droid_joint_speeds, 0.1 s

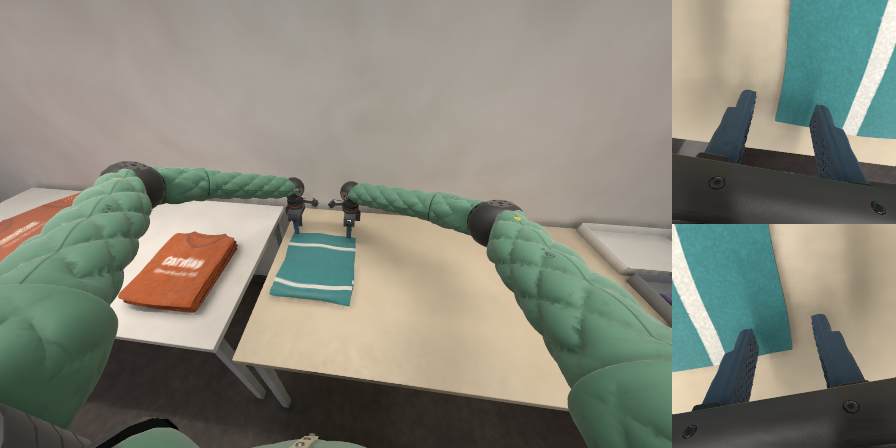R joints 76 12 -98 64 84 -76 -37, 902 53 40, -6 -1 -100, 100 1 -6, 44. L joints 85 37 -112 75 94 -67 -53, 900 291 41, -5 0 -100, -100 0 5, 44. Torso joints 778. Base. Camera 153 15 745, 74 10 -66, 13 -99 0

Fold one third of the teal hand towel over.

[-0.02, -0.01, 0.00, -0.04, -0.01, 0.01, -0.02, 0.57, -0.03, -0.02, 0.01, -0.03, 0.00, 0.01, 0.02, 0.57, 0.000, 0.000, 0.000, 0.00]
